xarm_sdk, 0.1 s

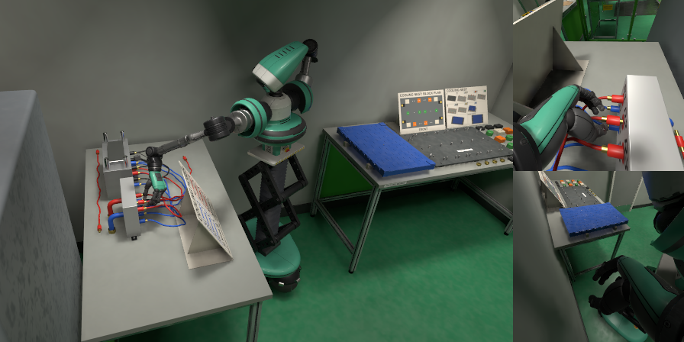R 250 -291 1140, 26 -42 -87, -94 -30 -13, 29, tips 15 25 124, 24 69 125, 6 68 125, -10 40 66, -21 39 59. L 106 758 978, 14 47 -87, 99 -3 14, 24, tips 15 -27 125, 24 -66 125, 6 -66 125, -10 -39 63, -21 -38 57. Base. Camera -1098 1496 2093, 52 -65 -56, -74 -66 8
right.set_servo_cartesian([250.2, -291.2, 1140.2, -171.2, -28.2, -76.6])
right.set_gripper_position(253)
right.move_thumb(14.7, 24.8, 124.1)
right.move_index(24.2, 68.7, 125.5)
right.move_middle(6.5, 68.2, 125.0)
right.move_ring(-9.8, 40.5, 66.0)
right.move_little(-21.5, 39.4, 59.3)
left.set_servo_cartesian([106.3, 757.9, 978.0, 170.7, -28.2, 92.6])
left.set_gripper_position(214)
left.move_thumb(14.6, -26.8, 124.6)
left.move_index(23.7, -65.8, 125.1)
left.move_middle(6.4, -66.1, 124.9)
left.move_ring(-9.8, -39.1, 63.1)
left.move_little(-21.2, -38.2, 56.7)
base.move(0.0, 0.0, 0.0)

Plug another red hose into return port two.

right.set_gripper_position(252)
right.move_thumb(14.7, 24.9, 124.1)
right.move_index(24.0, 69.3, 125.4)
right.move_middle(6.5, 68.6, 124.9)
right.move_ring(-9.8, 40.5, 65.8)
right.move_little(-21.3, 39.2, 59.2)
left.set_servo_cartesian([106.5, 758.0, 978.0, 170.7, -28.1, 92.5])
left.set_gripper_position(182)
left.move_thumb(14.6, -30.8, 124.6)
left.move_index(23.7, -63.7, 126.0)
left.move_middle(6.4, -64.1, 125.9)
left.move_ring(-9.8, -40.1, 66.2)
left.move_little(-21.2, -39.2, 59.7)
base.move(0.1, 0.1, 0.0)
